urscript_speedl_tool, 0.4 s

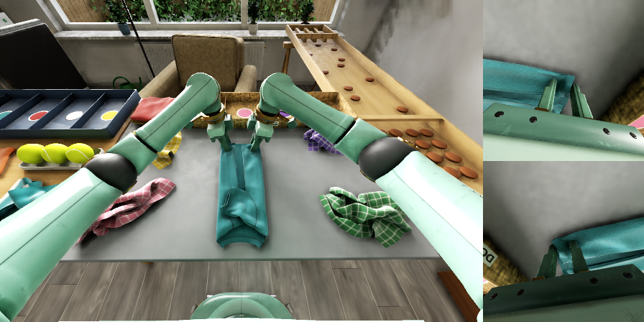R 44 419 405, -22 98 -1, 0 -1 -100, 24. L -52 419 407, 22 98 0, 0 0 100, 27. Base. Head 0 52. Camera 1206, 0 78 62, 100 0 0

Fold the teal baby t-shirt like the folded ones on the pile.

speedl(in_tool([0.000, 0.015, 0.001, 0.00, 0.00, 0.00]), a=5) # right
rq_move(217) # right
speedl(in_tool([-0.001, -0.016, 0.000, 0.01, 0.00, 0.00]), a=5) # left
rq_move(227) # left
set_base([0.000, 0.000, 0.000])
set_head([0.00, 0.00])
